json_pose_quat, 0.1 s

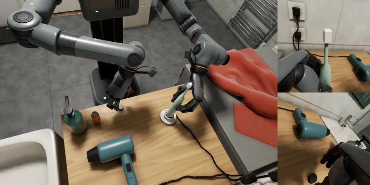R 559 -80 65, 0 -1 -100, 59 -81 1, 49, tips 17 14 124, 26 79 125, 6 79 124, -13 40 67. L 662 123 122, 8 -68 -73, -99 -12 1, 22, tips 17 -25 124, 25 -63 125, 6 -64 125, -13 -56 121. Camera 885 -158 699, -47 22 -85, 32 95 8
{"right": {"position": [0.559, -0.080, 0.065], "rotation": [0.005, 0.951, 0.309, -0.002], "gripper": 0.049, "thumb": [0.017, 0.014, 0.124], "index": [0.026, 0.079, 0.125], "middle": [0.006, 0.079, 0.124], "ring": [-0.013, 0.040, 0.067]}, "left": {"position": [0.662, 0.123, 0.122], "rotation": [0.246, 0.697, -0.615, 0.274], "gripper": 0.022, "thumb": [0.017, -0.025, 0.124], "index": [0.025, -0.063, 0.125], "middle": [0.006, -0.064, 0.125], "ring": [-0.013, -0.056, 0.121]}}

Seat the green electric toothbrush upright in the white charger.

{"right": {"gripper": 0.048, "middle": [0.006, 0.079, 0.125]}, "left": {"position": [0.662, 0.122, 0.118], "gripper": 0.007, "thumb": [0.019, -0.043, 0.119], "index": [0.024, -0.052, 0.121], "middle": [0.006, -0.057, 0.122], "ring": [-0.014, -0.056, 0.121]}}
